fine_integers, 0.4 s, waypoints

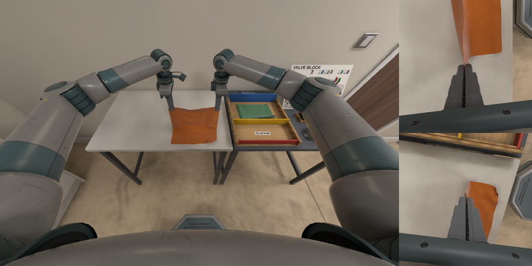R 705 -100 182, 2 0 -100, -100 -1 -2, 2. L 703 156 182, 2 0 -100, -100 0 -2, 2. Base. Head 0 52. Camera 133 0 689, 61 0 -79, 0 -100 0
70468,-10045,18161,-22152,22035,-267,172,70325,15612,18189,-22094,22059,-231,171,0,0,0,-11,9072

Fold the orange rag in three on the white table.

66757,-9803,17533,-21912,21940,-680,0,66555,15674,17430,-22011,21838,-564,9,-17,1,0,1,9071
